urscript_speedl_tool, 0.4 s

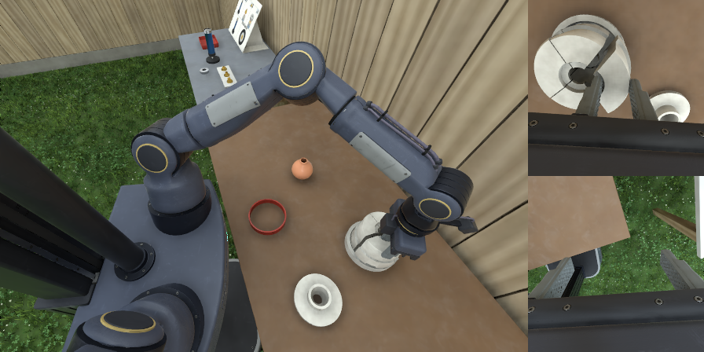R 128 426 -207, 0 100 0, 8 0 -100, 110. L 285 549 215, 0 100 0, -29 0 -96, 34. Base. Camera 681, -1 79 62, 100 2 0

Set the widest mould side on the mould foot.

speedl(in_tool([0.000, 0.000, 0.000, 0.00, 0.00, 0.00]), a=5) # right
rq_move(0) # right
speedl(in_tool([0.000, -0.023, 0.011, 0.00, 0.00, 0.00]), a=5) # left
rq_move(190) # left
set_base([0.000, 0.000, 0.000])
